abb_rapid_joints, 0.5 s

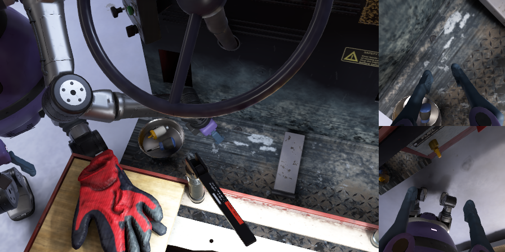R joints 77 16 -82 104 -101 98 -93, 404 -15 359, 0 0 -100, 0 -100 0, 100. L joints 65 -17 113 88 113 41 15, 387 529 96, 0 35 -94, 99 11 4, 42. Torso joints 80. Camera 1001 179 1217, -50 22 -84, 48 87 -5
T_ROB_R: MoveAbsJ [77.4,15.8,-81.5,104.0,-100.7,97.6,-93.4], vmax, fine, tool0;
T_ROB_R: g_MoveTo 100.0;
T_ROB_L: MoveAbsJ [64.9,-16.5,113.1,88.1,112.9,41.1,15.3], vmax, fine, tool0;
T_ROB_L: g_MoveTo 41.5;
Set_torso [79.8];

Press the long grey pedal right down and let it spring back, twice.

T_ROB_R: MoveAbsJ [77.3,15.8,-81.6,104.0,-100.8,97.6,-93.4], vmax, fine, tool0;
T_ROB_L: MoveAbsJ [53.5,-11.1,100.0,71.6,123.2,14.5,14.6], vmax, fine, tool0;
